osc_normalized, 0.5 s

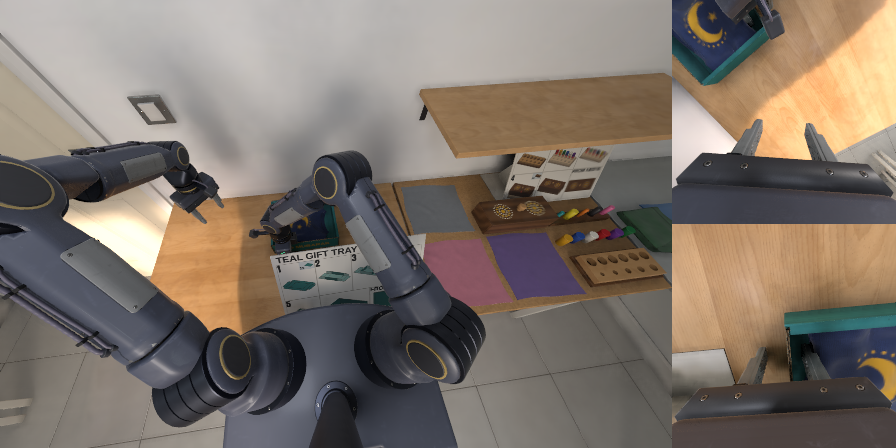R 434 118 19, 0 0 -100, 100 1 0, 48. L 507 324 215, 0 0 -100, -76 65 0, 60. Base. Head -8 58. Camera 42 -8 808, 52 -7 -85, -14 -99 0

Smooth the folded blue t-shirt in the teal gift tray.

[-0.066, -0.184, 0.003, 0.000, 0.000, 0.000, 0.12, 0.000, 0.000, 0.000, 0.000, 0.000, 0.000, -0.09, 0.000, 0.000, 0.000, 0.000, 0.000]
